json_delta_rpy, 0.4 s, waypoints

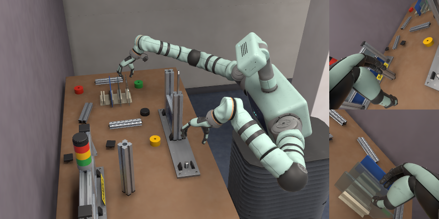R 689 -494 144, 0 1 -100, 100 0 0, 30, tips 13 19 104, 18 61 105, 3 61 105. L 501 205 262, 12 -5 -99, -88 45 -13, 59, tips 6 -4 104, 18 -75 105, 3 -76 105. Base. Camera 805 1224 1142, -15 -80 -58, -98 18 0

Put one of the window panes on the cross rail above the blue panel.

{"right": {"position": {"x": 1.0, "y": -7.1, "z": -11.8}, "rotation": {"roll": -0.2, "pitch": 0.1, "yaw": 0.1}, "grip": 0.32, "thumb": {"thumb_x": -0.1, "thumb_y": 3.8, "thumb_z": -0.4}, "index": {"index_x": 0.0, "index_y": -3.2, "index_z": -0.1}, "middle": {"middle_x": 0.0, "middle_y": -2.4, "middle_z": 0.0}}, "left": {"position": {"x": -0.1, "y": 0.4, "z": -0.5}, "grip": 0.74, "index": {"index_x": 0.4, "index_y": -0.8, "index_z": 0.1}, "middle": {"middle_x": 0.0, "middle_y": -0.1, "middle_z": 0.0}}, "base": {"forward": 0.1, "left": 0.0, "turn_left": 0.0}}
